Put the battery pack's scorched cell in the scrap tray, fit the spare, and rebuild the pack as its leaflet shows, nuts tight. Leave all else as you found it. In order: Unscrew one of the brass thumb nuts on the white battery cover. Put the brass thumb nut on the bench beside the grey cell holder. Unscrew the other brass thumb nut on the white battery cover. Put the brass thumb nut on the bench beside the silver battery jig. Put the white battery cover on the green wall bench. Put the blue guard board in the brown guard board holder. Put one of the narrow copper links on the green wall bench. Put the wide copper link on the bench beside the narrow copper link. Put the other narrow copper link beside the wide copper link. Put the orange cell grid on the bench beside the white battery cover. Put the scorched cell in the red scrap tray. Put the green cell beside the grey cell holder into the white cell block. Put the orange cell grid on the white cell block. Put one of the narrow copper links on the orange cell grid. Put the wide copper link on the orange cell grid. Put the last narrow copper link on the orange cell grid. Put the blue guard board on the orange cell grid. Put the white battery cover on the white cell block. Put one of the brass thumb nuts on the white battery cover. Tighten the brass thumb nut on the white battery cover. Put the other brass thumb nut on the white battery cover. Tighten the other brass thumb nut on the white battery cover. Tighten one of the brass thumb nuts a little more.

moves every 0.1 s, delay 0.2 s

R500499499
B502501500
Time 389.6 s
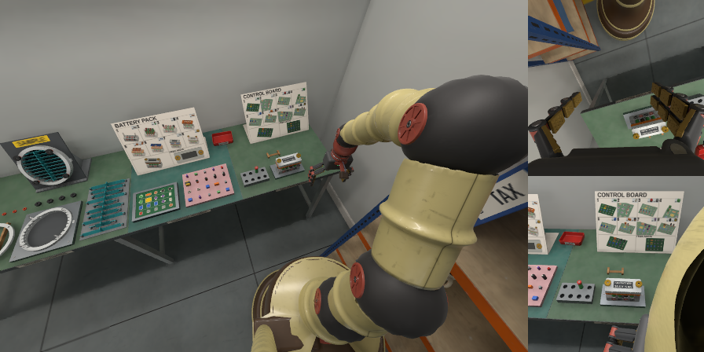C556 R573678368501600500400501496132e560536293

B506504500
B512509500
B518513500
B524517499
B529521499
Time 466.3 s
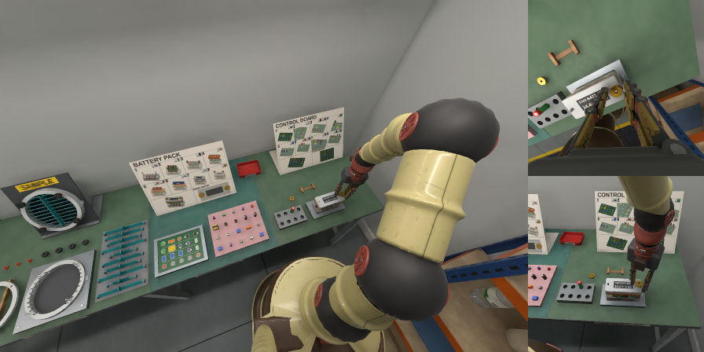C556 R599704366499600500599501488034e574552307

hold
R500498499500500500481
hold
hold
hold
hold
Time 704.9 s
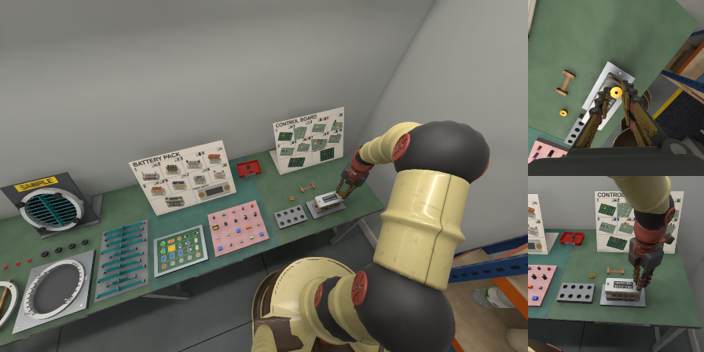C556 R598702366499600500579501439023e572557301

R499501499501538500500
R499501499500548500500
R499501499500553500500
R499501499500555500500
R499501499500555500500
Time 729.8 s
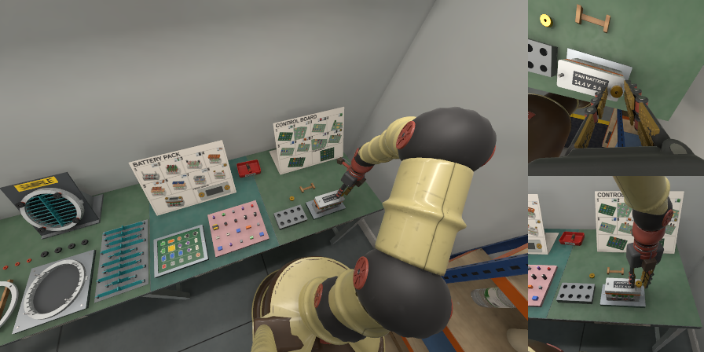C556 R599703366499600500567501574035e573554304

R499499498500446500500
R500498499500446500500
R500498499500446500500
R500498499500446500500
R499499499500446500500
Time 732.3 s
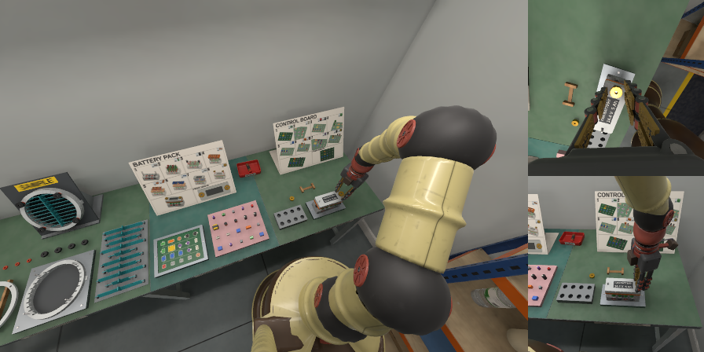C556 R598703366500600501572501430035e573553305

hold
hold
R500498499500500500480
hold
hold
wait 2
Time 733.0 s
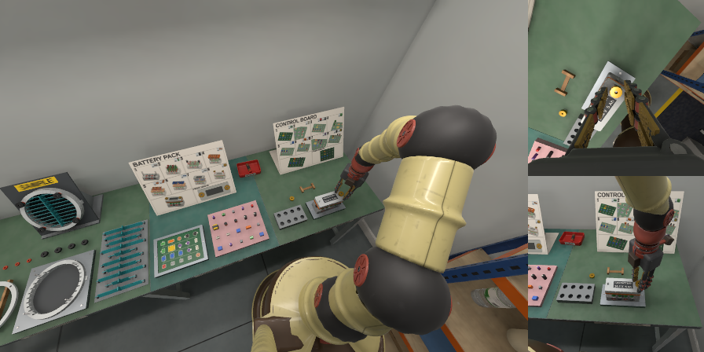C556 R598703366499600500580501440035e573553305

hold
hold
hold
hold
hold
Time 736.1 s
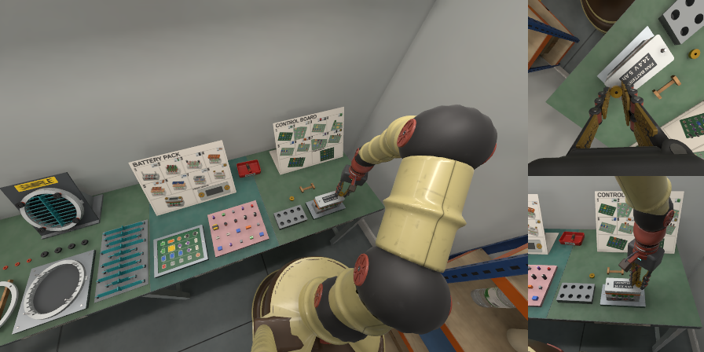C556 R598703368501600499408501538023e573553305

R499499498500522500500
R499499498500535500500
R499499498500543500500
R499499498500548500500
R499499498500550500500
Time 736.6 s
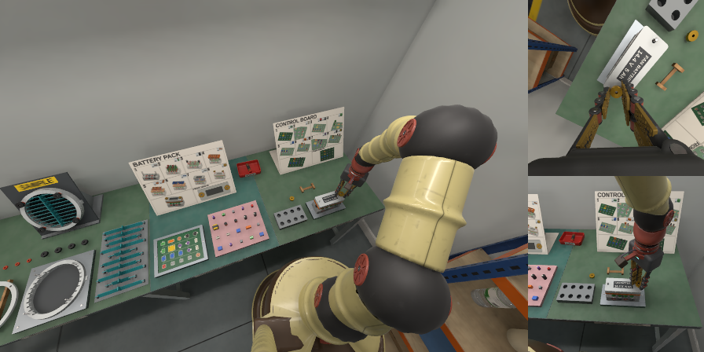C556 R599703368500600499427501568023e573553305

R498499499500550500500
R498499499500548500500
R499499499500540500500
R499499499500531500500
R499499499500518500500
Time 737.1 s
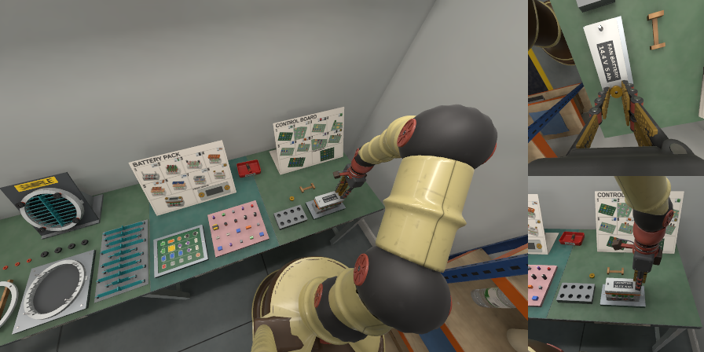C556 R599703367500600499503501600023e573553305

R499499499500508500500
hold
hold
R499499499500511500500
R499499499500523500500
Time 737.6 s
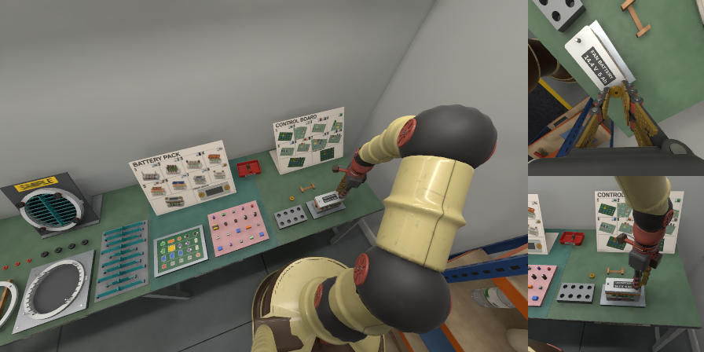C556 R599703367500600499525501597023e573553305

R499499499500535500500
R499499499500543500500
R499499499500548500500
R499499499500550500500
R499499499500550500500
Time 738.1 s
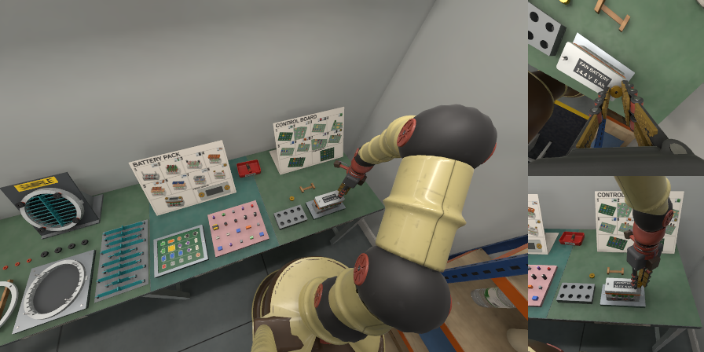C556 R599703366499600500571501571023e573553305

R499499499500548500500
R499499499500541500500
R499499499500531500500
R499499499500518500500
R499499500500508500500
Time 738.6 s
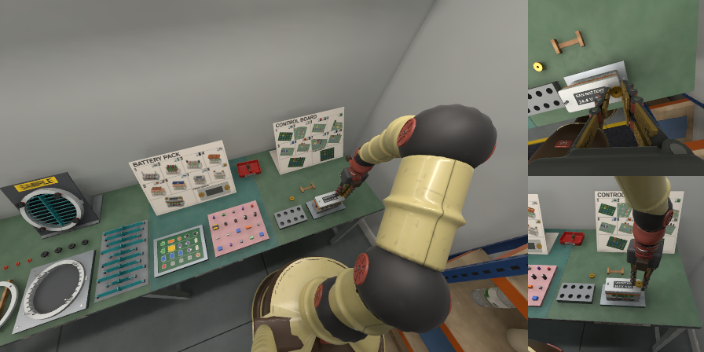C556 R598703366499600500600501499023e573553305

hold
hold
R499499500500500500514
R499499500500500500512
hold
hold
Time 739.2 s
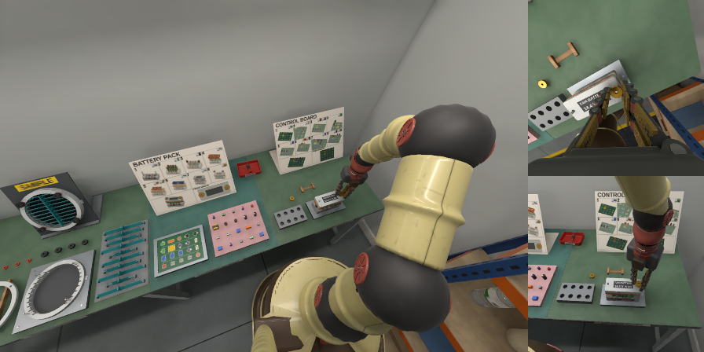C556 R598703366499600500599501487023e573553306

hold
R500499499
hold
hold
R499498499501498500500
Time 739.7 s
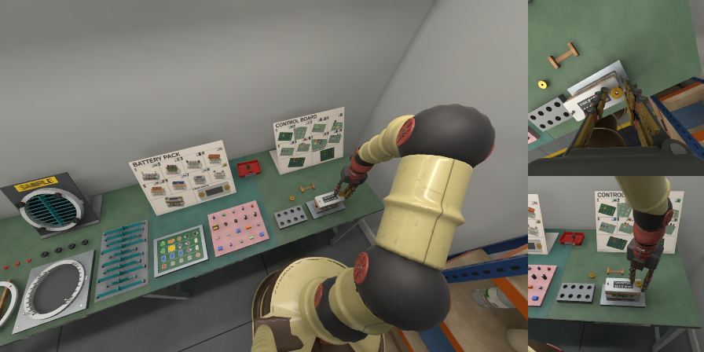C556 R598704366499600500599501487035e573553306

R499498499500488500500
R499498499500476500500
R500498499500462500500
R499498498500452500500
R499498498500447500500
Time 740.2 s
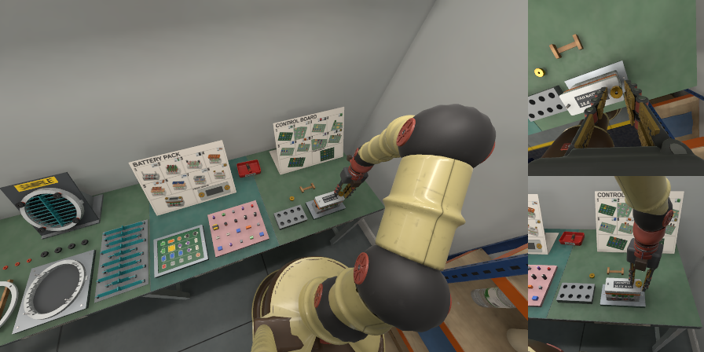C556 R599704366499600500598501518035e573553305

R499498498500446500500
R500499499500446500500
R500499499500446500500
R500499499500446500500
R500498498500446500500
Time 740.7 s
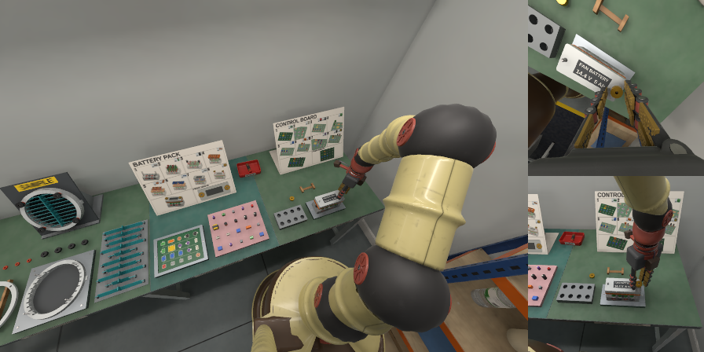C556 R599704367500600499544501590035e573553306

R500498499500446500500
R500498499500446500500
R499498499500446500500
R499498499500446500500
R500498499500446500500
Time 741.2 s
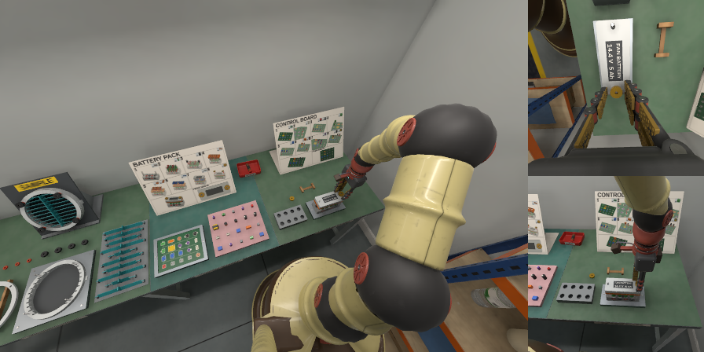C556 R599704367500600499452501588035e573553305

R500498499500446500500
R500499499500446500500
R500499499500446500500
R500499499500446500500
R499498499500446500500
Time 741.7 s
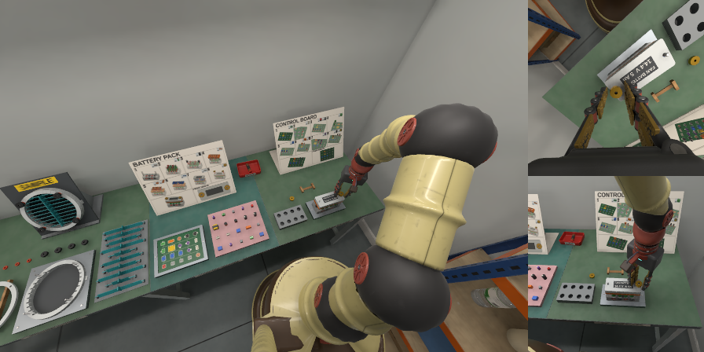C556 R598704368501600500401501512035e574553305

R499498499500446500500
R499498499500446500500
R500499500500446500500
R500499500500446500500
R499499500500446500500
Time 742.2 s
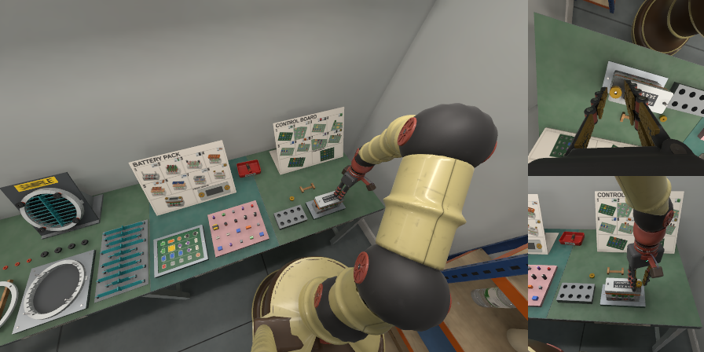C556 R598704367501600500433500426035e574553306

R499498499501446500500
R499498499501445500500
R500498499500446500500
R500498499500446500500
R499499499500448500500
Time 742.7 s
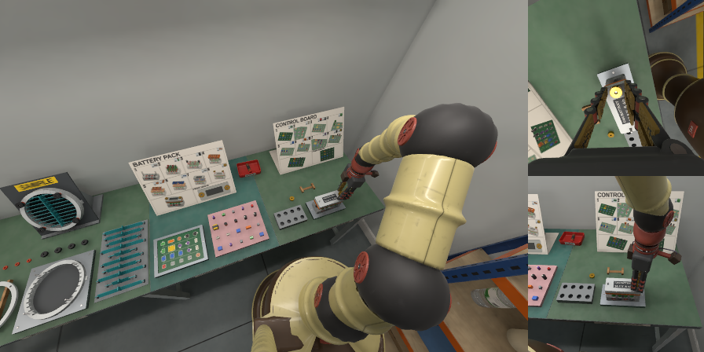C556 R598704366500600501522501402035e574553306

R499499499501455500500
R499498499500466500500
R500498499500480500500
hold
R499499499501498500500
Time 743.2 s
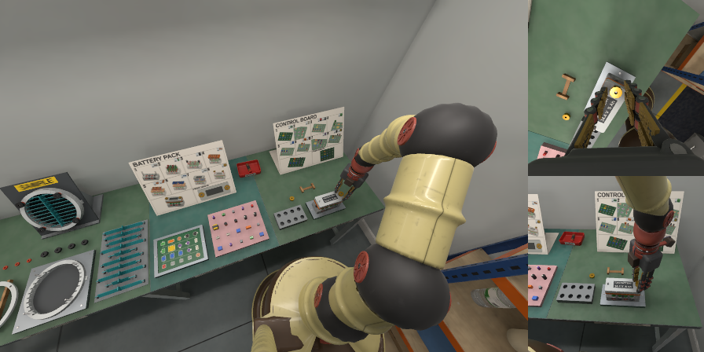C556 R598704366499600500579501438035e574553306

R499498499
Re495511494
hold
hold
hold
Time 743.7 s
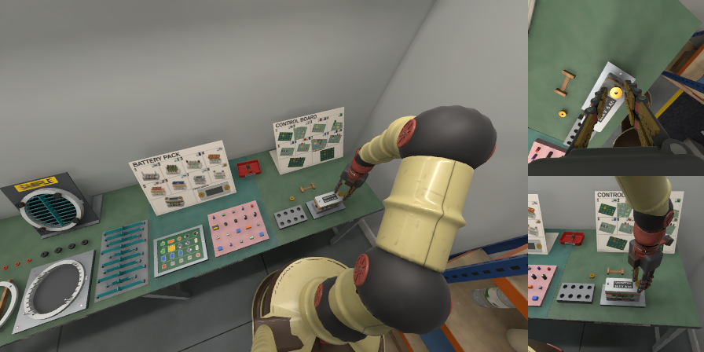C556 R598704366499600501580501440035e573554304

R499499499500500500480
hold
hold
hold
hold
hold
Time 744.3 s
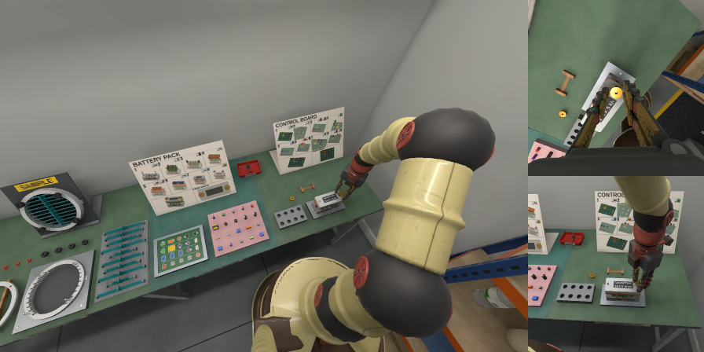C556 R598704366499600501580501440024e573554304

hold
hold
hold
R500498499500500500490
hold
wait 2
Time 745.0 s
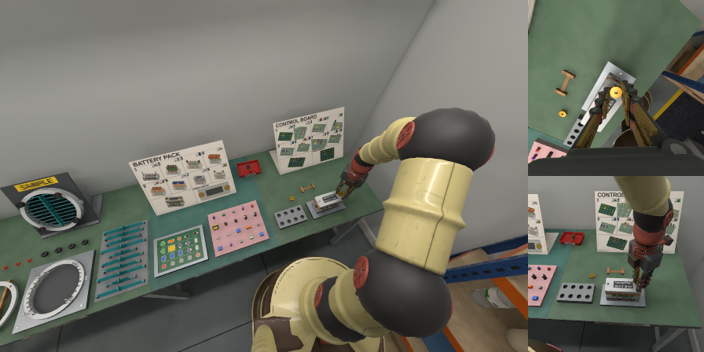C556 R598704366499600501580501440023e573554304

hold
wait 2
R500498499500512500500
R500498499500525500500
R500498499500539500500
R500498499500547500500
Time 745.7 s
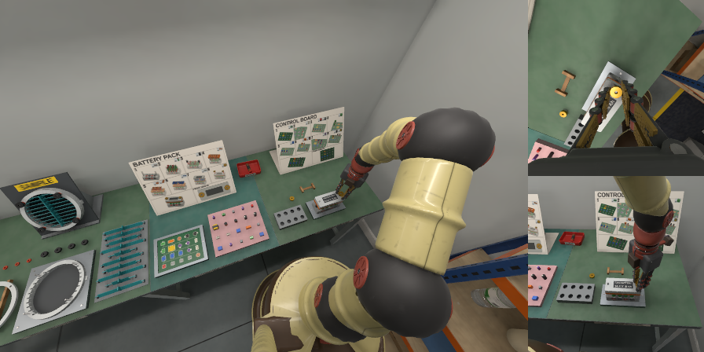C556 R598704366499600501573501432023e573554304

R500497498499552500500
R500497498499552500500
R500497499500544500500
R500497499500534500500
R500497499500520500500
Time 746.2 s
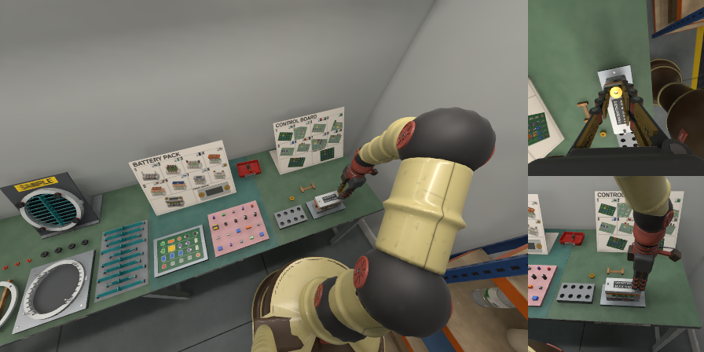C556 R598704366500600501499501400023e573554304

hold
R500497499500502500500
hold
hold
R499497499500511500500
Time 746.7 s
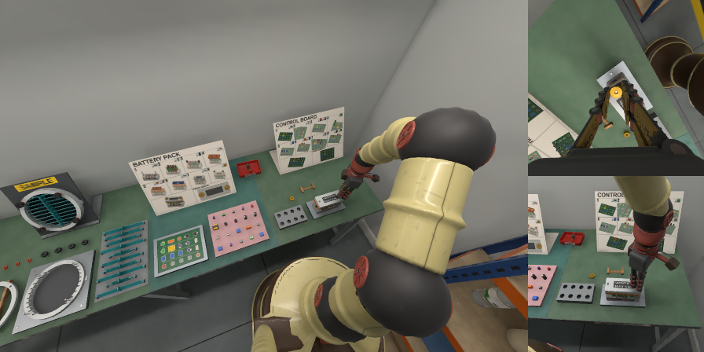C556 R598704367500600501475501403023e573554304

R499497499500523500500
R499497499500537500500
R500497499500546500500
R500497499500551500500
R500497498500550500500
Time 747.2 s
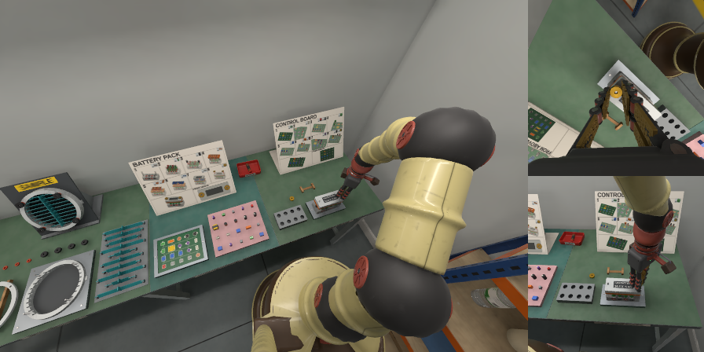C556 R597704367501600501441501419023e573554304

R500497498500542500500
R499497498500532500500
R499497498499519500500
R499497498499509500500
hold
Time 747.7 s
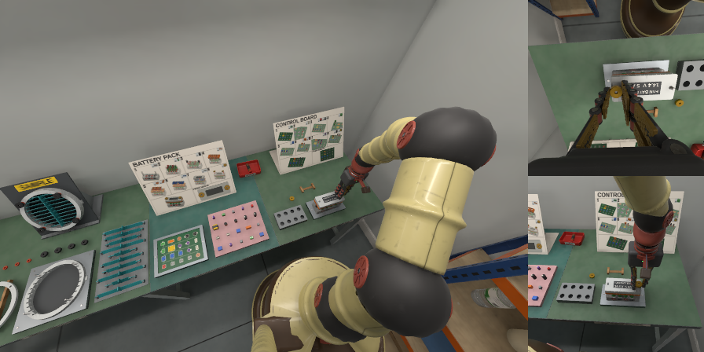C556 R598704367501600500402501478023e573554304

hold
R499498498500511500500
R499498499500524500500
R499498498500537500500
R499498498500546500500
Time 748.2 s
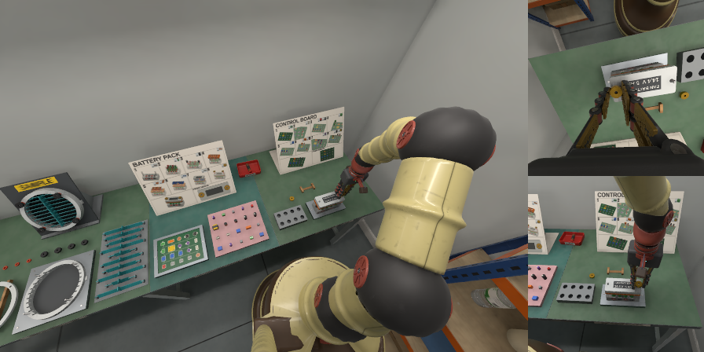C556 R598704367501600500400501492023e573554304

R499498498500551500500
R499498499500550500500
R499498499500543500500
R498498499500533500500
R498497499500520500500
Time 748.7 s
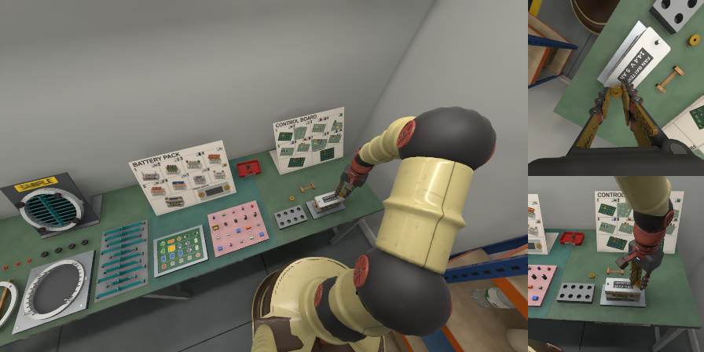C556 R599704367501600499424501565023e573554305

R498497500500509500500
hold
Re499506495
hold
R499497499501501500500
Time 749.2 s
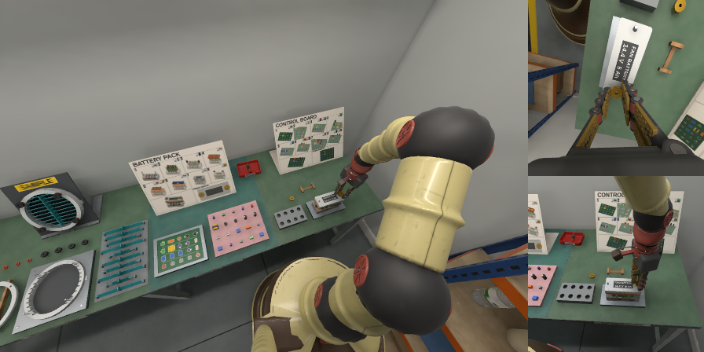C556 R599704367500600498441501581023e573554305

hold
R499497499501504500500
R499497499500510500500
R498497499500517500500
R498497500500523500500
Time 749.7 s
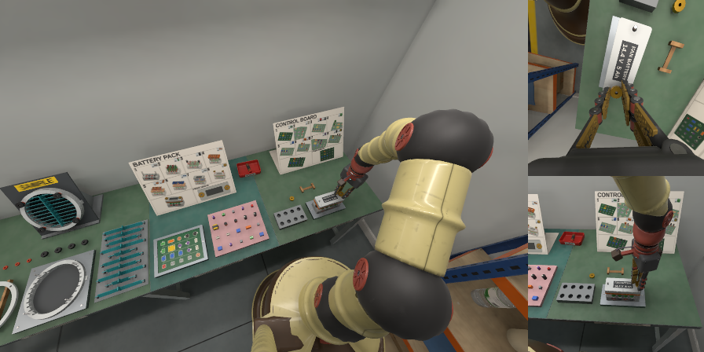C556 R599704367500600499444501583023e573554304

R498497500501524500500
R499498499501521500500
R499497499500515500500
R500497499500508500500
hold
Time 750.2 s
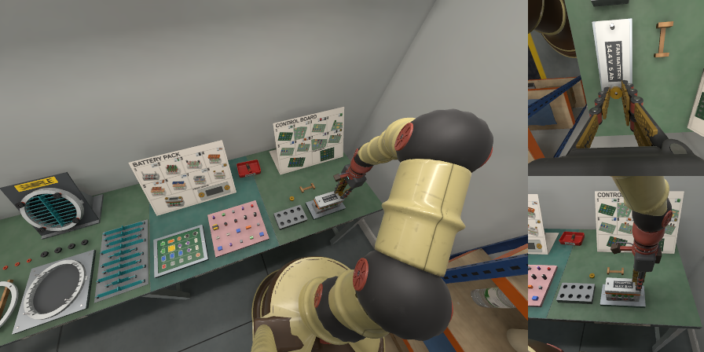C556 R599704367500600499476501597023e573555304

hold
R499497499500501500514
hold
hold
hold
hold
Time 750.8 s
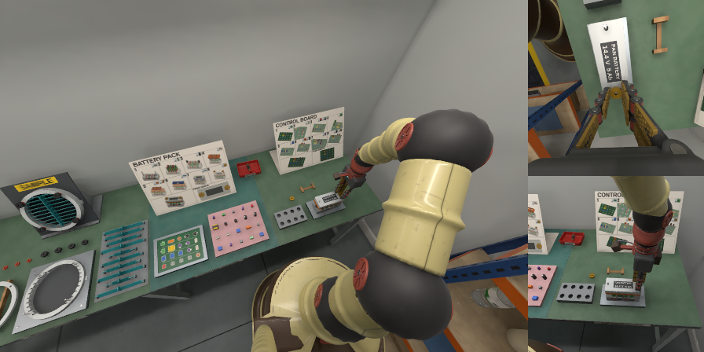C556 R599704367500600499480501598025e573554304

hold
R500499499
hold
hold
hold
R499493499
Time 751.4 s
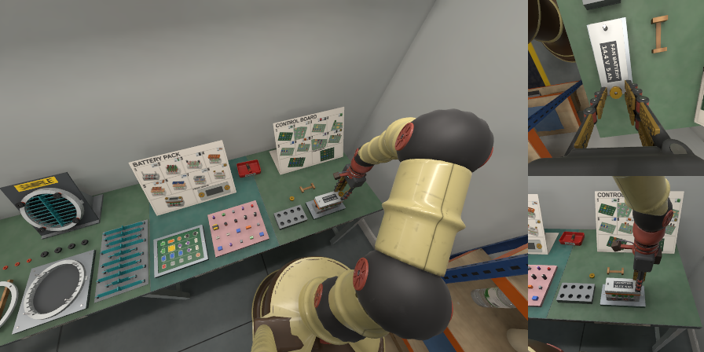C556 R599704367500600499480501598037e573554304

R499489498
R499486499501499500500
R498488498500497500504
R498491499500492500500
R497494499500488500500
R496496500500485500500
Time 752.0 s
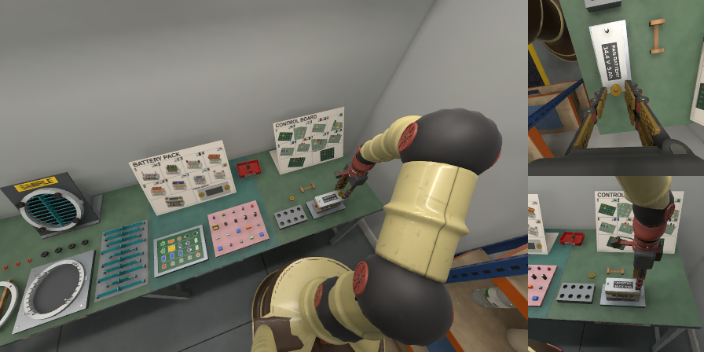C556 R599699367500600499477501597037e572552302

R495495500500483500497
R495496500500482500500
R495496500500482500500
R496496500500482500500
R496496501500482500500
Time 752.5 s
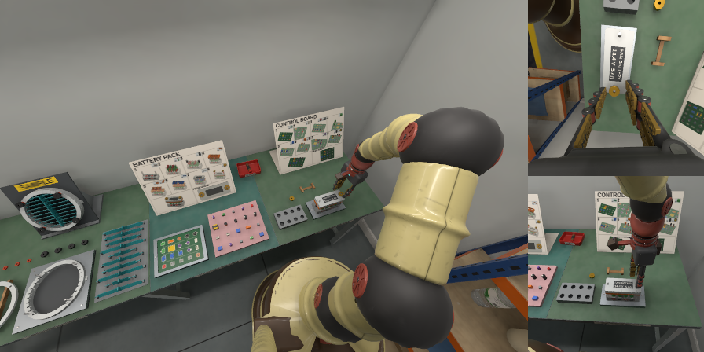C556 R596698368500600499451501587041e570551301

R495496501500482500500
R495496501500482500500
R495496500500482500500
R496496499500482500500
R495496499500481500500
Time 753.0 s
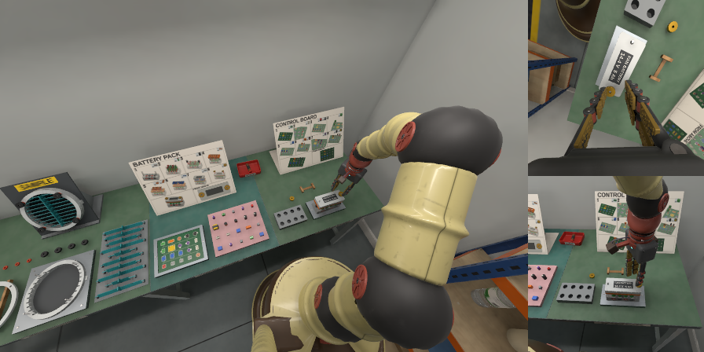C556 R594696369500600499426501567038e569550301

R494496500500481500500
R492497500500481500500
R491498499500481500500
R489499499500481500500
R489499499500480500500
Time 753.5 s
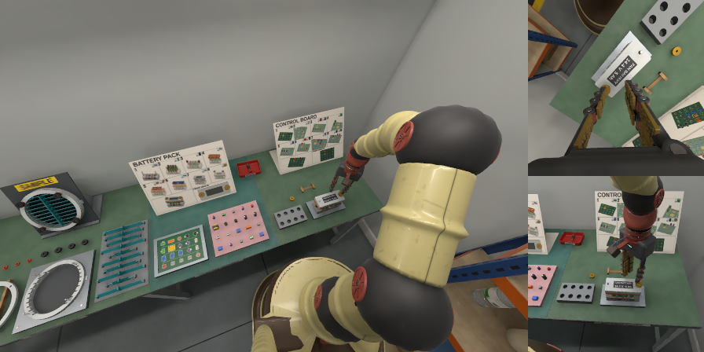C556 R591695369501600499408501539038e568550300

R489499500500480500500
R489499500500480501500
R488500500500480501500
R489500500500480500500
R489499500501481500500
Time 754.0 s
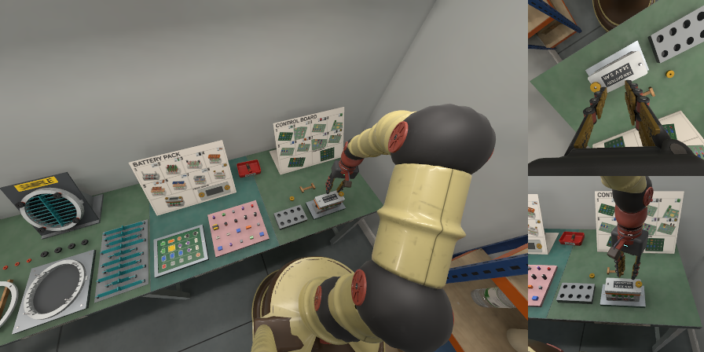C556 R585696369501600499400501505038e566550300

R489498500501481500500
R489498500500480500500
R490499500500480500500
R490500500500480501500
R490500499500480501500
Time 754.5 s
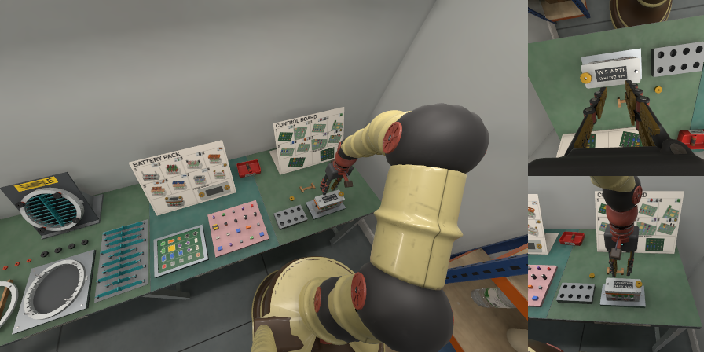C556 R579696370501600500405501470038e563549300

R490499499500480500500
R489499500500480500500
R489499500500480500500
R489500500500480500500
R490500499500481500500
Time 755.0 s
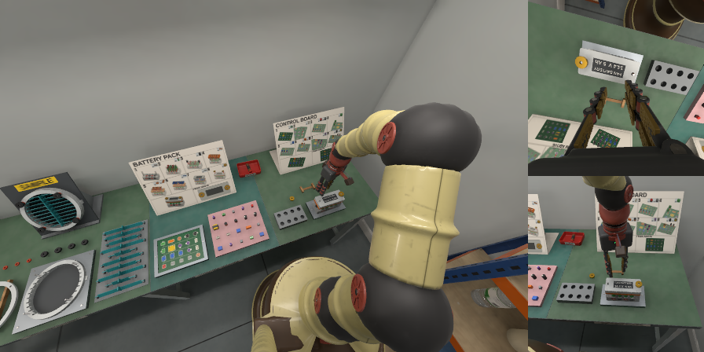C556 R574696370501600500421501438038e561549301

R490500499500481500500
R489499499500480501500
R489499499500480501500
R490499499501480500500
R490500500501480500500
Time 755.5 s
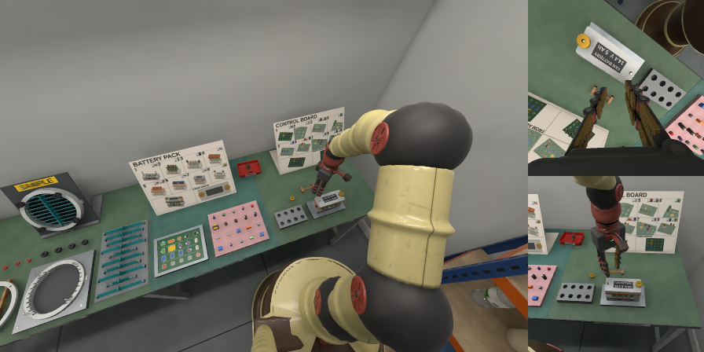C556 R568697369501600500447500415038e559549301

R490499500500480500500
R490499500500480500500
R490499500500480500500
R489500499500480501500
R489499500500480501500
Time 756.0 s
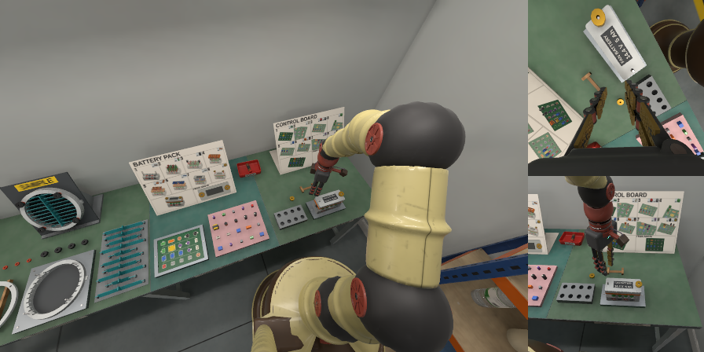C556 R563697369501600501480501402038e557549301

R490499500500482500500
R494498500500488500500
hold
hold
hold
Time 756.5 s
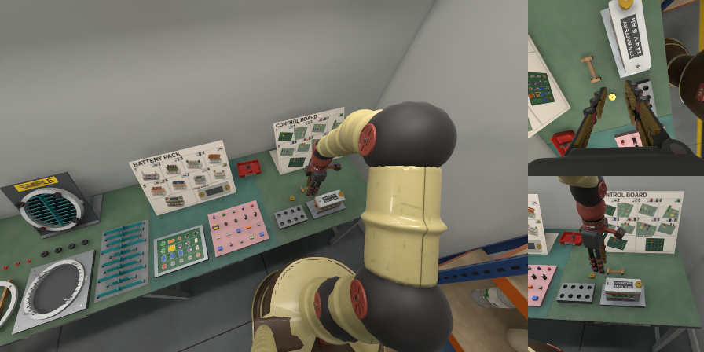C556 R559698369501600500509500400038e555549301

hold
hold
R502499499
hold
hold
hold
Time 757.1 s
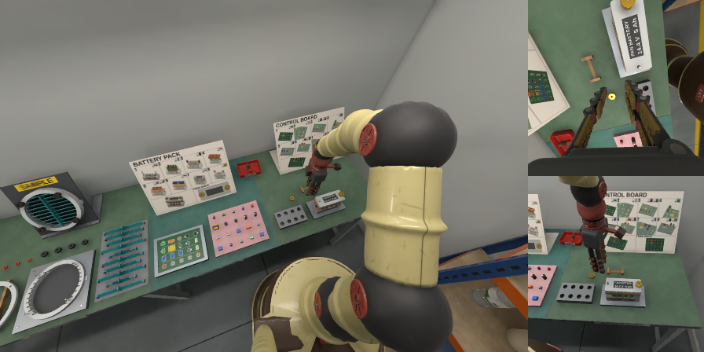C556 R559698369501600500508500400038e555549301

R496499500500492500500
R491500500500484500500
R488503500500480500500
R489506500501480500500
R490507500501480500500
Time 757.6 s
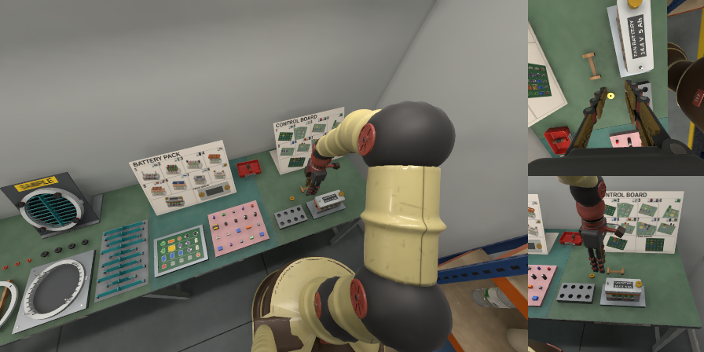C556 R557698370501600500522500402038e554550302

R490507500500480501500
R490507500500480501500
R489508501500480500500
R489508501500480500500
R489508501500480500500
